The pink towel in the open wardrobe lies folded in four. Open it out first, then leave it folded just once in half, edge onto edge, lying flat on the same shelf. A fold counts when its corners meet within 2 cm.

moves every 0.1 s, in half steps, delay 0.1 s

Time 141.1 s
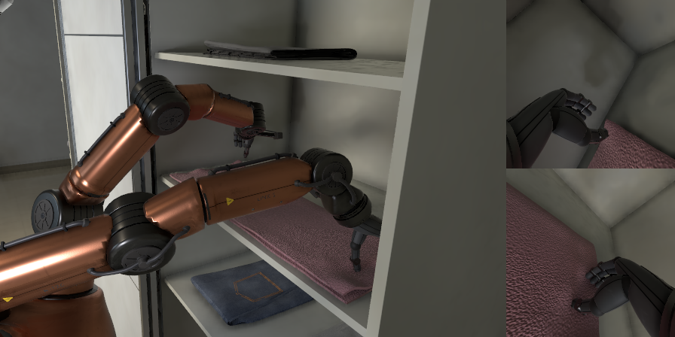C517 R561594408504600501599496512041t513512605i518566606m503566605r490566602e464570385 L501581552493592540516540410035t513485605i518437605m503437605r490436602e458533453

R503506497t497501500 L497500497t500499500i500501500m500501500r500501500
R500492496 L472502479497500501500
R493478495i500501499 L447504462493498501500t500498500
R489468491t498501500e485454474 L440504457491498500500t500499500m500501500r500501500
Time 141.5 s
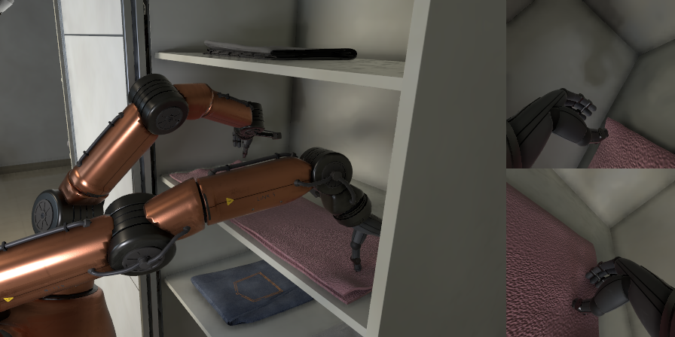C517 R561594408504600500599496512041t512513605i518566606m503566606r490566602e464570385 L499581550493592539516540410034t513484605i518438605m503437605r490437602e456532451

R482468490501500498500t501500500i500499500m500499500e477420453 L442504462491498500500
R476470485502500496500t502500500m500499499 L445504465493498501500t500499500i500501500m500501500r500501500
R464474473500500496500 L446504463493498501500m500501500
R453470462501500494500m500499500 L443502460493498501500i500502500m500502500r500502500
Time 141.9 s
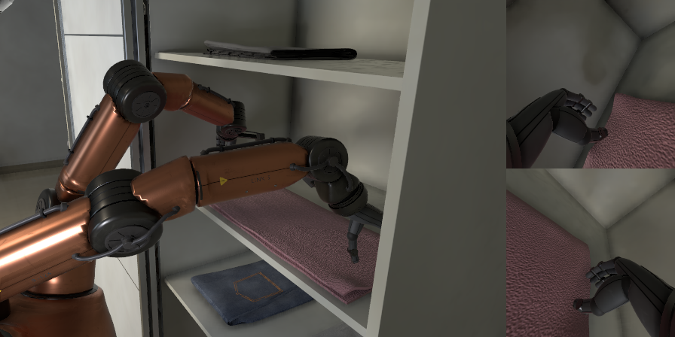C517 R558588406505600501599495512040t511514605i518566605m503566606r490566602e460557377 L487582542492594533517534408032t513483605i518438605m503438605r490438602e447525445

R446470455501500492500 L436502457491496500500t500499500m500501500r500501500
R441470455501500492500 L433504453490496502500t500498500m500501500r500502500
R440470452501500494500 L429506452490496502500i500501500m500501500r500501500
R442472453502500494500 L429506452490498502500i500501500r500501500e438486467
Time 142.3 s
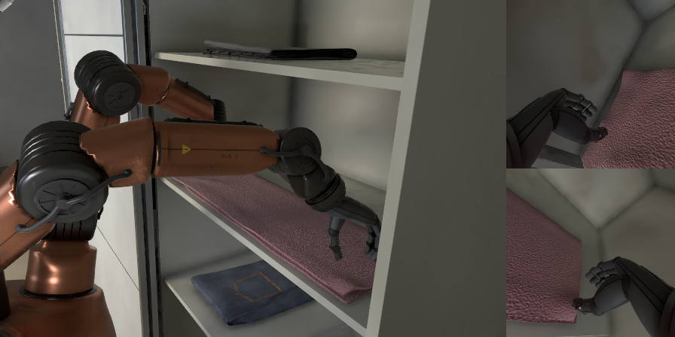C517 R547581397511599501599489512040t512514605i518566605m503565606r490566602e446538364 L473583532491596527518529406029t513482605i518440605m503440605r490439602e436521438

R459480469502500496500 L429506452488498502500m500501500r500501500
L433506453488496502500
R500500500 L456504470
L481502488
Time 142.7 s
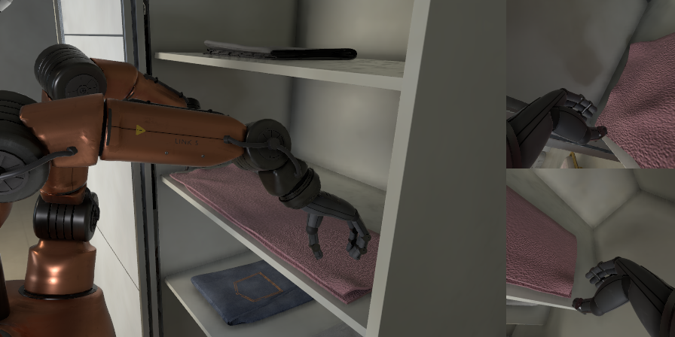C517 R539577390514599502598486512039t512514605i518566605m503565606r490566602e437530357 L458585521490597520520522404027t513481605i518441605m503441605r490441602e423519430

R500500500
hold
hold
hold
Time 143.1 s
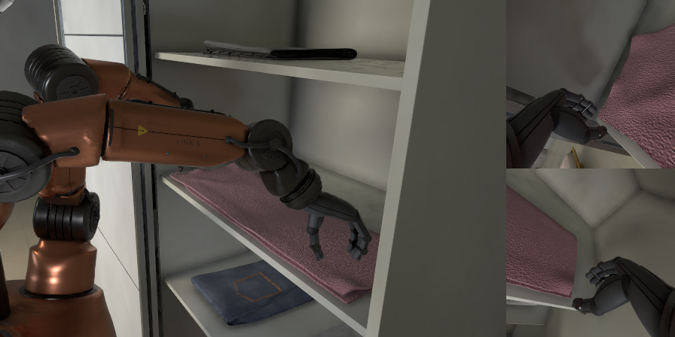C517 R539577390513599502598486512039t512514605i518566605m503565606r490566602e437530357 L456585520489598519520521404027t513481605i518441605m503441605r490441602e422519428

L532504527494506498500
L561508555490510493500
L574510570488512493500e524486606
L573510567488512493500e517492610
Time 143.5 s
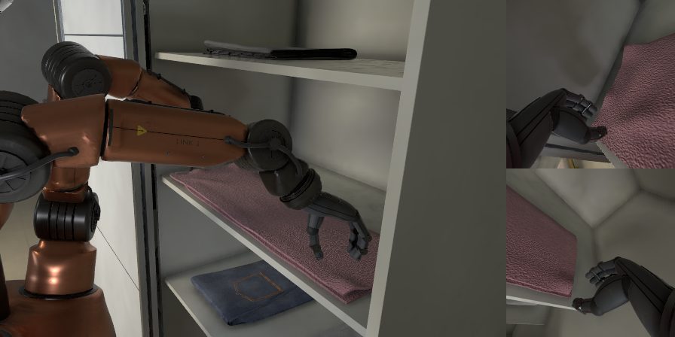C517 R539577390513599502598486512039t512514605i518566605m503565606r490566602e437530357 L463586525492598516517517403027t513481605i518441605m503441605r490441602e425517436

L572510564488512493500e514500613
L567512562488512493500
L550518546492508492500
L528522525496504494500
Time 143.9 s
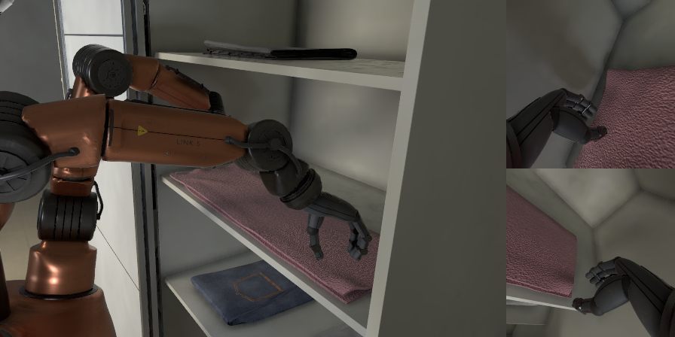C517 R539577390513599502598486512039t512514605i518566605m503565606r490566602e437530357 L480589540498600506509506401027t513481605i518441605m503441605r490441602e428517461

L514526508
L504528502500502500500
L500518500
L500506500
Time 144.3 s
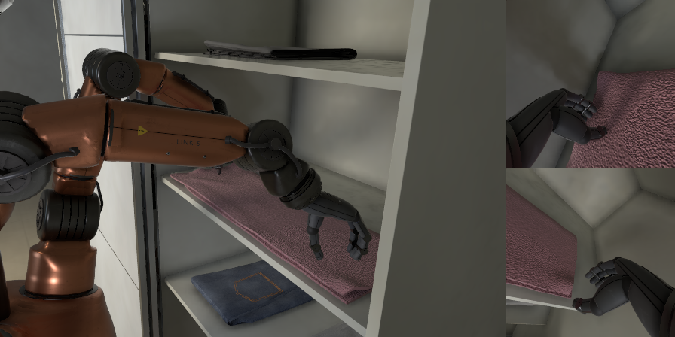C517 R539577390513599502598487512039t512514605i518566605m503565606r490566602e437531357 L482594542500600505507505400027t513481605i518441605m503441605r490441602e430519467

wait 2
Lt500499500
L502500501
L507500505
L513500510t500499499
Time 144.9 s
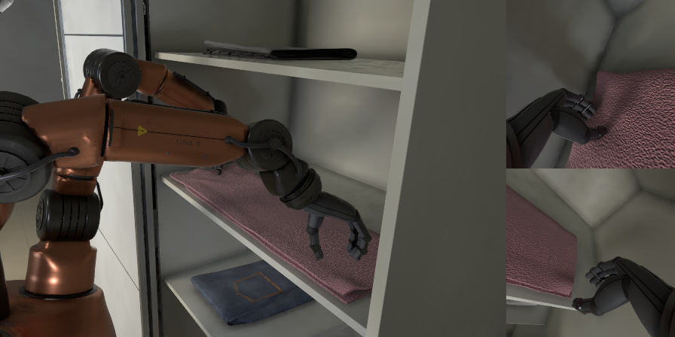C517 R539577390513599502598486512039t512514605i518566605m503565606r490566602e437531357 L483594542500600505507505400027t512480605i518441605m503441605r490441602e430519467

L515502511
L514502508
L516500509
L512500507
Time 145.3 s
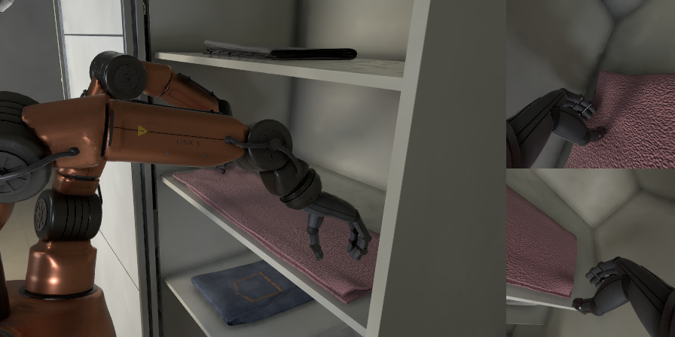C517 R539577390513599502598486512039t512514605i518566605m503565606r490566602e437531357 L485595544500600505507505400027t512480604i518441605m503441605r490441602e433520469

L507500505
hold
Lt501499501
hold
L501494498504500500500e494498498
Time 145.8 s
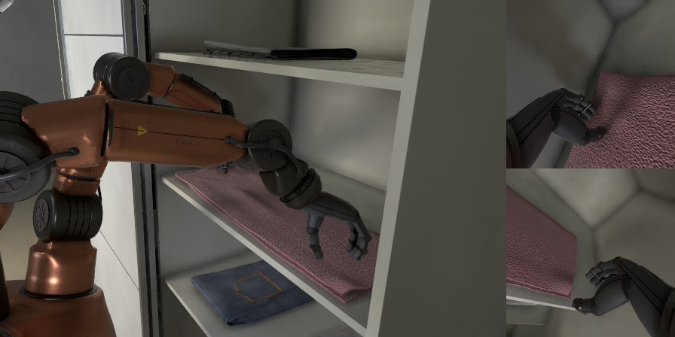C517 R539577390513599502598486512039t512514605i518566605m503565606r490566602e437531357 L487594545500600505507505400026t512480604i518441605m503441605r490441602e435521469

L500478496513500501500
L487470485516500503500
L466474468514496504500t500501500
L447484455509492504500
